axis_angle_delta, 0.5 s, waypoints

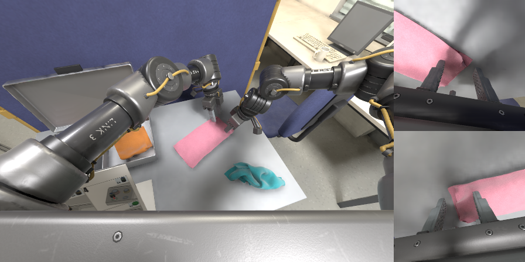R 521 -159 33, 16 22 -96, -67 74 6, 49. L 590 -97 32, -22 -26 -94, 85 -52 -6, 52. Base. Head 0 56. Camera 121 0 596, 56 0 -83, 0 -100 0

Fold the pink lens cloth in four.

right position: 0.1 -0.1 -1.7; rotation: 0.42 -0.81 -0.41 1.2
left position: -0.3 -0.4 -1.6; rotation: 0.02 0.02 1.00 0.5; gripper: 4.9
